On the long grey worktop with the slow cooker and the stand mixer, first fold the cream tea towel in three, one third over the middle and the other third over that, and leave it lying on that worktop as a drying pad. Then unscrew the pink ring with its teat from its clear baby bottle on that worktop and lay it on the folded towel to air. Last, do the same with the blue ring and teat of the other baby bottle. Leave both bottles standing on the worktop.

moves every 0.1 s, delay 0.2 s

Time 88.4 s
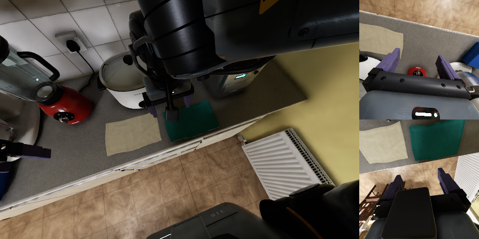C568 R495583290500600500594500534094e566487256 L395589252500600500406500466094e392508177

hold
B499503500
B497510500
B495519500
B492529500
B490538500
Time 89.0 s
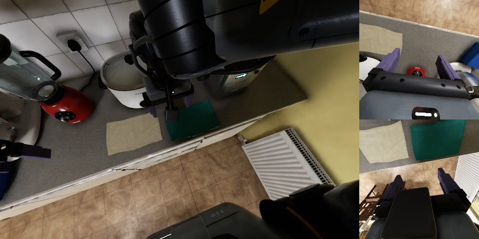C568 R495583290500600500594500534094e565487256 L395589252500600500406500466094e392508177

B488546501
B486552501
B484558500
B483561500
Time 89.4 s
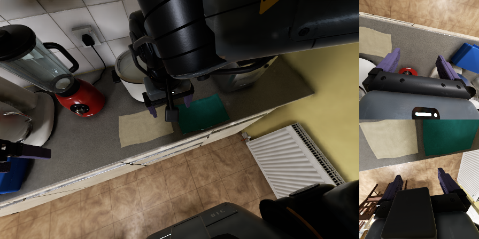C568 R495583290500600500594500534094e566487256 L395589252500600500406500466094e392508177

B483563500
B483563500
B482563501
B483561501
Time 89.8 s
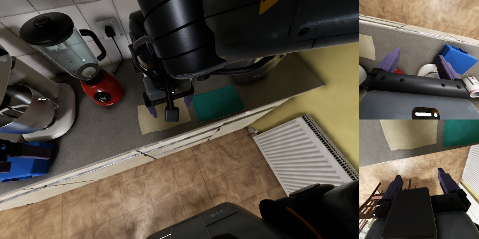C568 R495583290500600500594500534094e566487256 L395589252500600500406500466094e392508177

B484558500
B486553500
B488546500
B490538500
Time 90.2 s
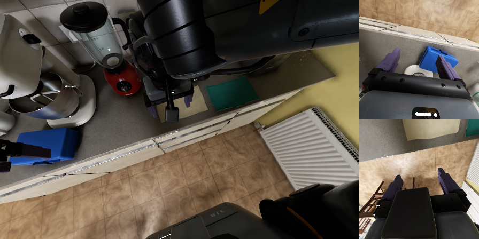C568 R495583290500600500594500534094e566487256 L395589252500600500406500466094e392508177

B492530500
B494521501
B496511501
hold
